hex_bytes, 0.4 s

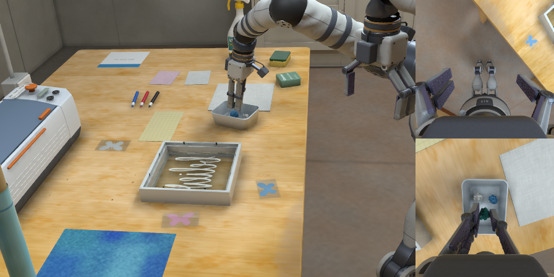R 37 700 1485, -15 98 9, 52 0 86, 22. L 289 465 930, 0 100 0, -57 0 82, 120. Camera 773, -4 48 87, 100 8 0

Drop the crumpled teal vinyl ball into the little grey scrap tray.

800806811800800800DD4800800800800800800000
